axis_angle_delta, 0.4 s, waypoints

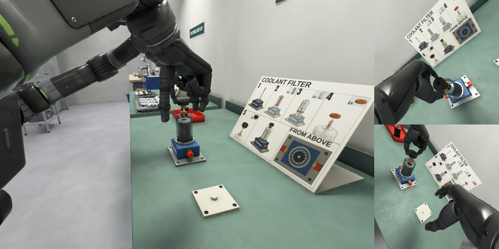R 540 -153 1089, 0 0 -100, 86 50 0, 83, tips 15 -3 125, 24 96 126, 6 96 125, -10 40 66, -21 39 60. L 607 91 1062, 0 0 -100, -100 0 0, 22, tips 15 -21 124, 15 -71 125, 6 -45 63, -10 -42 56, -22 -42 51. Camera 440 -517 1183, 27 91 -32, 96 -29 -3

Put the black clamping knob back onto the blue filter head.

right position: 0.0 0.0 0.0; rotation: -1.00 0.06 -0.02 0.1; gripper: 8.4; thumb: 0.0 0.0 0.0; index: 0.0 0.0 0.0; middle: 0.0 0.0 0.0; ring: 0.0 -0.1 -0.1; little: 0.1 0.0 0.0
left position: 0.0 0.0 -0.6; rotation: -0.36 0.93 0.01 0.2; gripper: 0.7; thumb: 0.1 -1.4 -0.3; index: 0.2 1.5 -0.3; middle: 0.0 0.0 0.0; ring: -0.1 0.0 0.1; little: 0.0 0.0 0.0
